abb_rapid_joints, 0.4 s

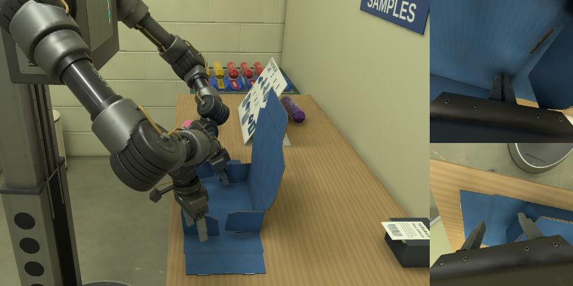R joints 48 32 -91 103 -65 -47 119, 393 -195 63, 17 2 -98, -50 86 -7, 71. L joints 45 17 -90 80 -53 -61 152, 468 136 18, 37 13 -92, -31 95 2, 3. Torso joints 939. Base. Camera 456 -1122 757, -2 90 -43, 100 3 3
T_ROB_R: MoveAbsJ [48.3,32.3,-90.7,102.6,-65.0,-46.9,118.8], vmax, fine, tool0;
T_ROB_R: g_MoveTo 71.2;
T_ROB_L: MoveAbsJ [44.7,17.4,-89.9,80.4,-53.1,-60.7,152.1], vmax, fine, tool0;
T_ROB_L: g_MoveTo 3.3;
Set_torso [939.1];
Set_base [0.0,0.0,0.0];

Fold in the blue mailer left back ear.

T_ROB_R: MoveAbsJ [53.7,19.3,-92.0,89.7,-72.5,-36.4,124.9], vmax, fine, tool0;
T_ROB_R: g_MoveTo 61.1;
T_ROB_L: MoveAbsJ [44.9,17.6,-92.6,79.6,-47.9,-59.6,149.8], vmax, fine, tool0;
T_ROB_L: g_MoveTo 4.1;
Set_base [-0.2,0.0,0.0];
